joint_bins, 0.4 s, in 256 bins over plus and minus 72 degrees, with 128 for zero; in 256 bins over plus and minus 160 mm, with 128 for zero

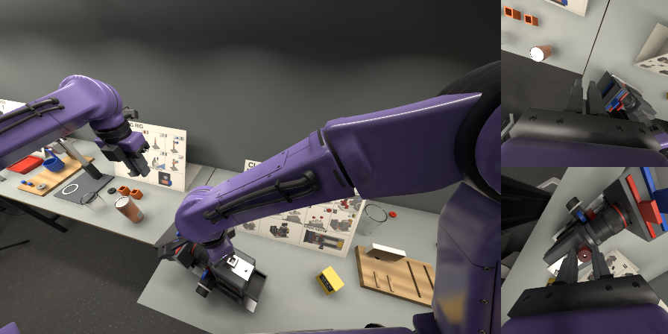R joints 152 -6 61 116 -14 -57 152, 281 71 1071, 0 0 -100, 84 54 0, 28. L joints 131 60 66 102 -27 -122 -110, 479 300 1185, 0 0 -100, -18 -98 0, 12. Torso joints 820. Base. Camera 131 -3 1538, 70 -3 -71, -4 -100 0

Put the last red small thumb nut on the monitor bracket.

129 138 130 126 132 115 125 76 128 128 128 128 128 128 128 34 128 128 128 128
